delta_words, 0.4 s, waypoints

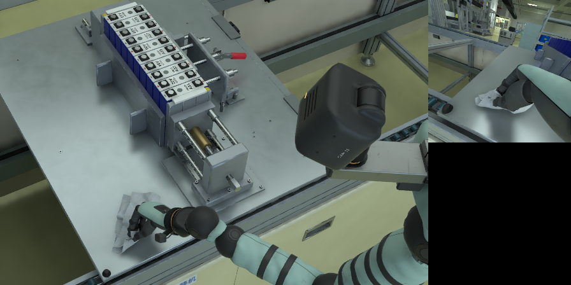R -74 1423 869, -42 90 -12, -55 -15 82, 0, tips 15 40 125, 21 53 126, 5 50 127, -11 47 122, -28 48 109. Base. Camera 2330, 7 77 64, 100 -9 0

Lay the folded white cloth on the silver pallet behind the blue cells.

R right 2 down 1 near 4 tipright 1t502515495i499492497m500495498r499501500l500501501
